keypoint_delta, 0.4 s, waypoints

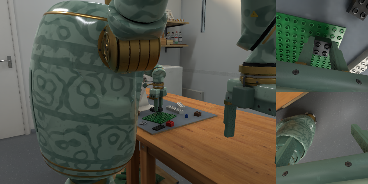R 222 181 373, 0 100 0, 32 0 -95, 110. L 115 335 1151, 1 100 -1, 65 0 76, 30. Base. Camera 386, 0 20 98, 100 1 0

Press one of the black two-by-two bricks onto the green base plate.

R500500500 L496505500492500496505500509
